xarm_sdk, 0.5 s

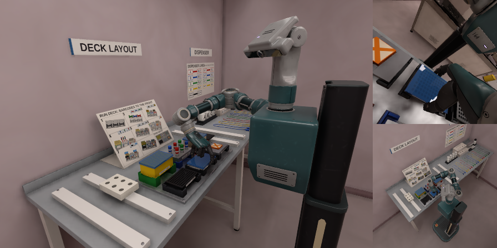R 373 -78 52, 3 3 -100, -100 1 -3, 83, tips 15 -1 124, 24 98 126, 6 98 125, -10 43 56, -22 42 51. Base. Camera -23 642 489, 52 -80 -30, -84 -54 -4
arm.set_servo_cartesian([373.0, -78.0, 52.2, -178.5, 1.6, -90.4])
arm.set_gripper_position(738)
arm.move_thumb(14.9, -0.8, 124.1)
arm.move_index(24.2, 97.5, 125.9)
arm.move_middle(6.2, 97.5, 125.3)
arm.move_ring(-9.9, 43.2, 55.7)
arm.move_little(-22.1, 42.3, 50.8)
base.move(0.0, 0.0, 0.0)

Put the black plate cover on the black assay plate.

arm.set_servo_cartesian([373.9, -77.4, 65.2, -178.3, 1.6, -90.4])
arm.set_gripper_position(850)
arm.move_thumb(14.8, -13.1, 123.1)
arm.move_index(24.3, 104.1, 124.9)
arm.move_middle(6.2, 105.9, 125.3)
arm.move_ring(-9.9, 42.2, 59.7)
arm.move_little(-22.2, 41.3, 52.9)
base.move(0.0, 0.2, 0.0)
